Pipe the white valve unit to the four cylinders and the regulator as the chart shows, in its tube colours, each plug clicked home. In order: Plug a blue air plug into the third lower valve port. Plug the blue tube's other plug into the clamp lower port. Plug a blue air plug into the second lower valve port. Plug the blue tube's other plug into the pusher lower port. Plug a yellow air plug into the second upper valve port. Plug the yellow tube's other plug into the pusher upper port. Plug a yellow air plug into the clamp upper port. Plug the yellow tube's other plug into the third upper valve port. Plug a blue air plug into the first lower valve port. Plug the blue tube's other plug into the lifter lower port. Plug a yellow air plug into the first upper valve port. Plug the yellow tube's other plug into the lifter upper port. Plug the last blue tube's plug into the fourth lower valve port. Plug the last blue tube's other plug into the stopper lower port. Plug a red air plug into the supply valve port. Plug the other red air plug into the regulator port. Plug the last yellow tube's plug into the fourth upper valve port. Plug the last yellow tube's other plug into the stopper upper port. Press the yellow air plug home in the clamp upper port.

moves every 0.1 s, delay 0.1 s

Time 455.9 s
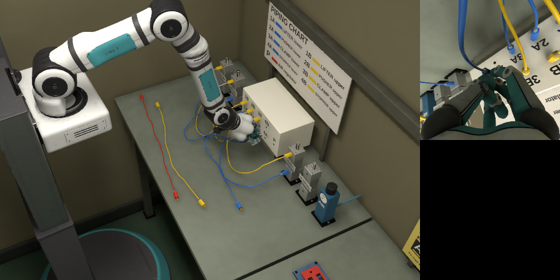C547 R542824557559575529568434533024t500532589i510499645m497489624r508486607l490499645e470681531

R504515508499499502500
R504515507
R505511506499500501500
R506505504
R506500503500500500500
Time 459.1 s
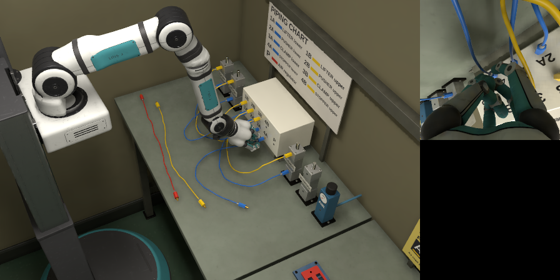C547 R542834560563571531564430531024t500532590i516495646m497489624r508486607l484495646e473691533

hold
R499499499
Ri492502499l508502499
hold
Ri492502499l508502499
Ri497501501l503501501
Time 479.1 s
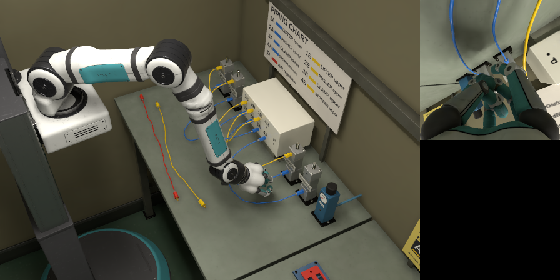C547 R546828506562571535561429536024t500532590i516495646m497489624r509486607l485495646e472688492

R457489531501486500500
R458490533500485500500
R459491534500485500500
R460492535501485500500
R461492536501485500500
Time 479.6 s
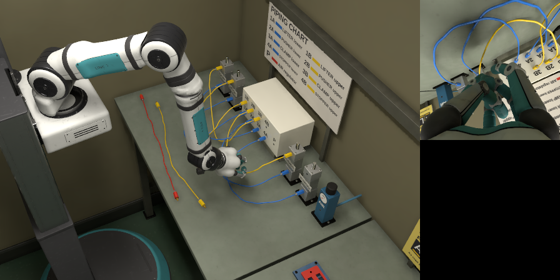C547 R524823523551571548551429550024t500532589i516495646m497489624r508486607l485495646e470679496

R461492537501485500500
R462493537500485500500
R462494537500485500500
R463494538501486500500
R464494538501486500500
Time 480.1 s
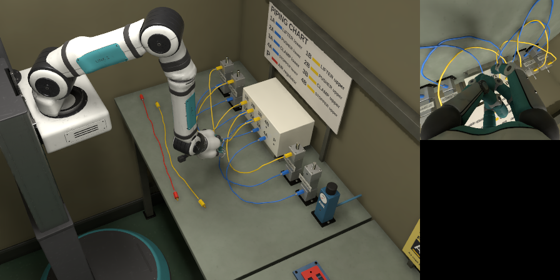C547 R503820543537571560536429561024t500532590i516495646m497489624r508486607l485495646e469674506

R463495538500485500500
R463496538500485500500
R464496539501486501500
R465497539501486501500
R465498539501486500500
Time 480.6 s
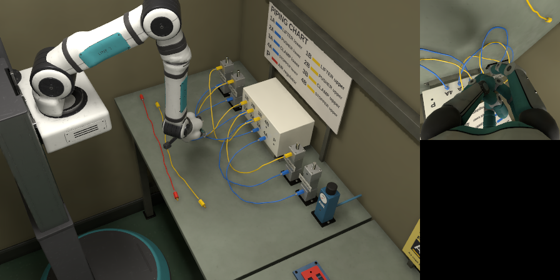C547 R483817563520571568519429568024t500532589i516495646m497489624r508486607l485495646e467671520

R465498539501486500500
R465499540500485500500
R465500540500485500500
R466501540501486500500
R466501539501486500500
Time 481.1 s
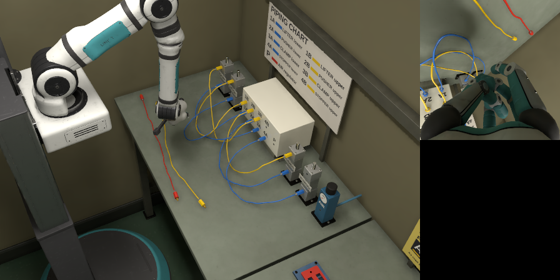C547 R464817585501571571501429571024t500532589i516495646m497489624r508486607l485495646e462671540

R467502539501486500500
R467504540500486501500
R467505540500487501500
R467507539501489500500
R467510538501492500500
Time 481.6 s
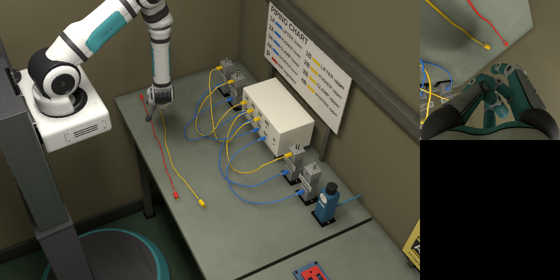C547 R446819607483570569484429568024t500532590i516495646m497489624r508486607l485495646e452674560

R468513538501495500500
R469517537500497500500
R472523532
R477527526
R485527516501500500500
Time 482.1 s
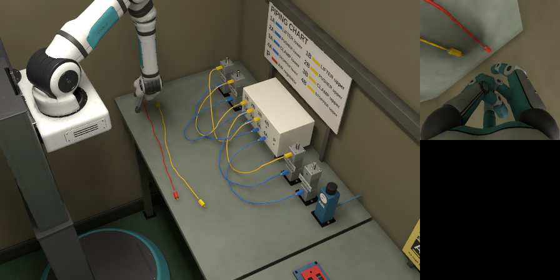C547 R429828627477570567477429567024t500532589i516495646m497489624r508486607l485495646e439683578

R493523507
R498513501
hold
hold
hold
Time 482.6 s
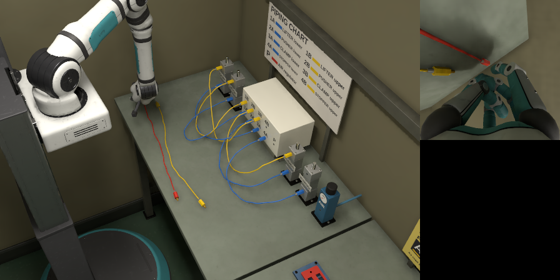C547 R425838632477570568477428566024t500532590i516495646m497489624r508486607l485495646e436693584

hold
hold
R501499498
R501499497
hold
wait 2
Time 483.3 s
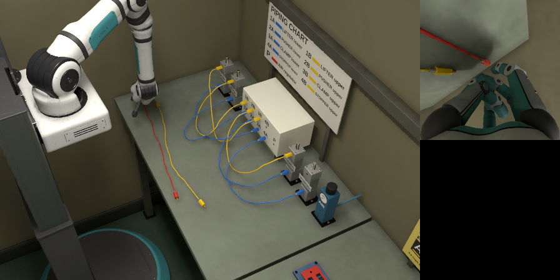C547 R426838632477570568477428566024t500532589i516495646m497489624r508486607l485495646e437693584

R498501506
R497505512500501500500
R497510514
R497514511501501500500
R498514506
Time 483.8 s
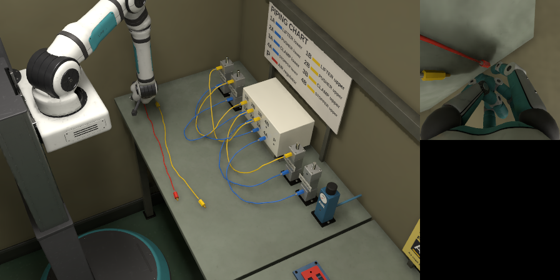C547 R425841637477570568478428566024t500532589i516495646m497489624r508486607l485495646e434695586

R500511501
R500506499
hold
hold
hold
Ri488504495l512504495
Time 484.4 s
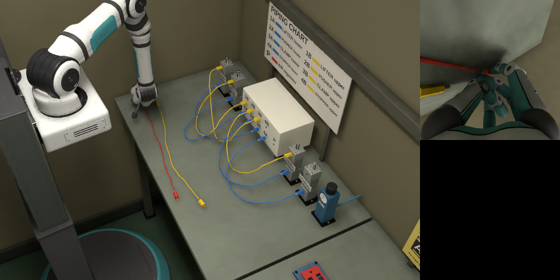C547 R424846638478569569479428566024t500532590i516495646m497489624r508486607l485495646e434701587

hold
Ri488504494l512504494
Ri487503493l513503493
Rl514502492
Ri487501493
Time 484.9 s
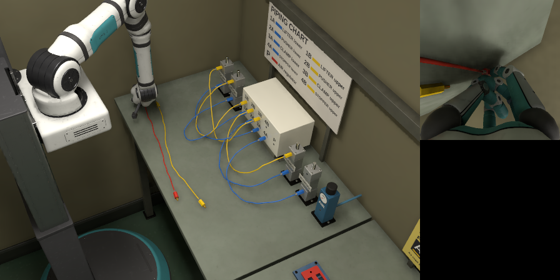C547 R424846638478569569479428566024t500532589i510499645m497489624r508486607l490499645e434701587

Rl513501492
hold
hold
R503491496
R508483492
R518479483
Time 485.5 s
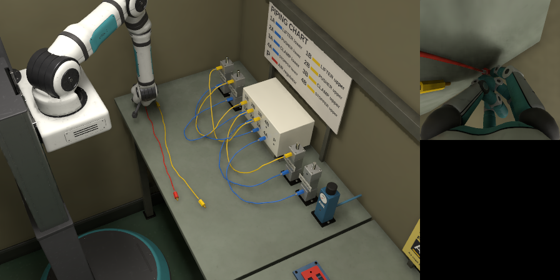C547 R425844637478569569478428566024t500532589i510499645m497489624r508486607l490499645e434700587

R526480475500501500500
R532481470500504500500
R535483467499507500500
R536485466499510500500
R536487466499514500500
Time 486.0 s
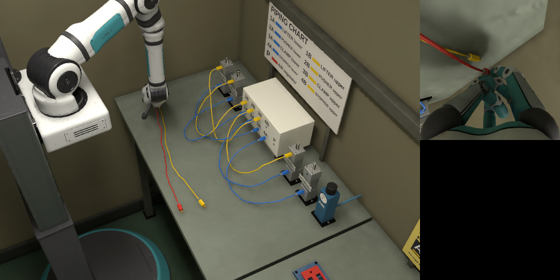C547 R441834623483570569483429568024t500532589i510499645m497489624r508486607l490499645e446689576

R536489465499517500500
R536489465499518500500
R537490465499518500500
R537490466499518500500
R537491466499518500500
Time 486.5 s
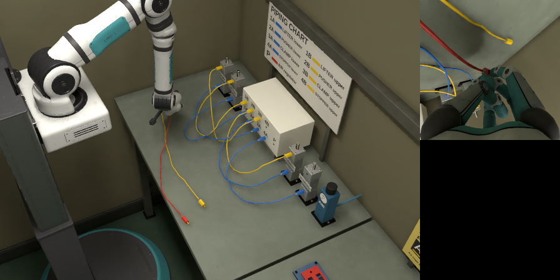C547 R462829606505571570505430571024t500532589i510499645m497489624r508486607l490499645e456683561

R538491466499519500500
R537492466499519500500
R537492466499518500500
R538492466498518500500
R538492466498518500500
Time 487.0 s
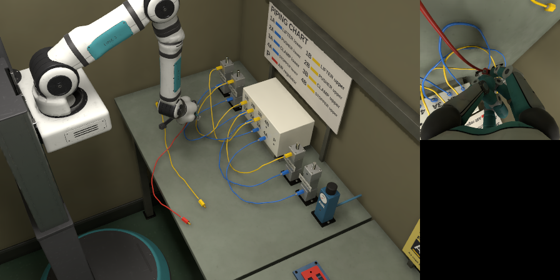C547 R482825588527572564529431566024t500532590i510499645m497489624r508486607l490499645e462678548

R538492467499518500500
R538493467499519500500
R539493468499519500500
R540493468499518500500
R540494468499518501500
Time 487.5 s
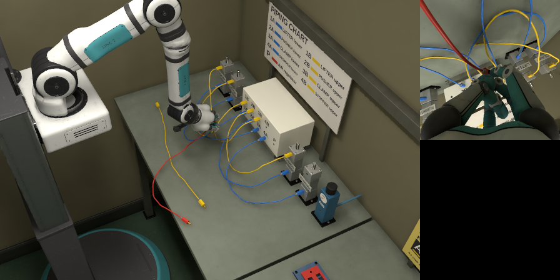C547 R504821570545574550550432554024t500532589i510499645m497489624r508486607l490499645e465674536

R539494469499518501500
R540494470499518501500
R541494470499517500500
R542495471499513500500
R542496472499509500500
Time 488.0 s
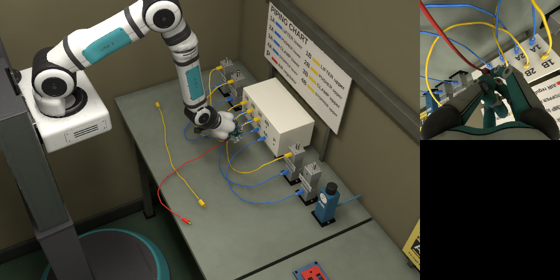C547 R526819554557575533565434537024t500532590i510499645m497489624r509486607l490499645e466673529

R541497475499505500500
R539498479
R532499487
R524500495
R512500499
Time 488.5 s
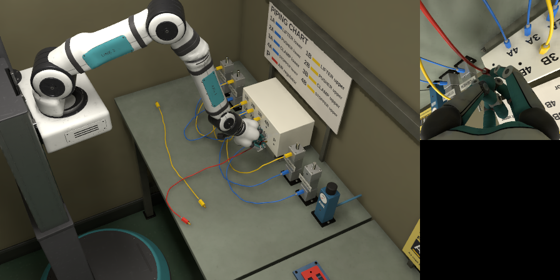C547 R546818544559576529568434533024t500532589i510499645m497489624r508486607l490499645e470676521

hold
R499499500500501500500
R499499500
hold
hold
hold
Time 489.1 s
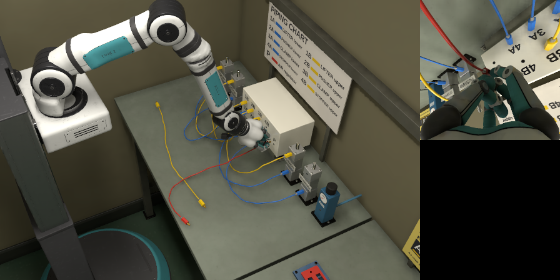C547 R549818544559576528568435533024t500532589i510499645m497489624r508486607l490499645e470678521

R498499500
hold
hold
R499499500
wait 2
R500506503500500501500
R502512506499500502500
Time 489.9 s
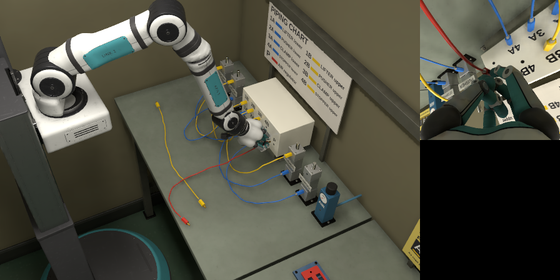C547 R548818544559576528568435533024t500532590i510499645m497489624r509486607l490499645e470678521

R503516507
R505515506499501501500
R505511505
R506504504
R506500503
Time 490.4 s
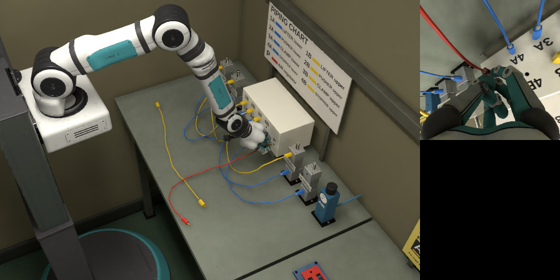C547 R551826547557578527570437533024t500532589i510499645m497489624r508486607l490499645e472685524

R505499502
R504498502
R504498502
R505497502
R505497502
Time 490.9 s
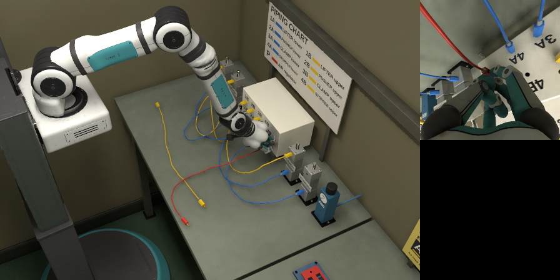C547 R553826549557578527570437533024t500532590i510498645m497489624r508486607l490498645e473686525

R504498502
hold
hold
hold
Ri507498500l493498500
hold
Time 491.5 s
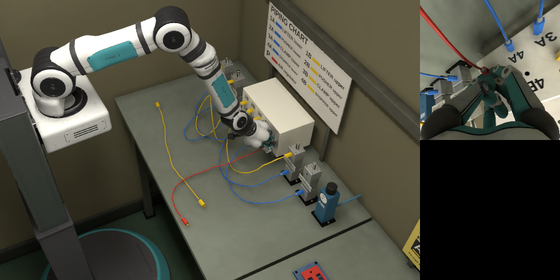C547 R554826549557578527570437533024t500532589i510496645m497489624r508486607l490496645e473686525

Ri508498500l492498500
Ri506498501l494498501
Ri501500501l499500501
Rl501501501
Ri498501501l502501501
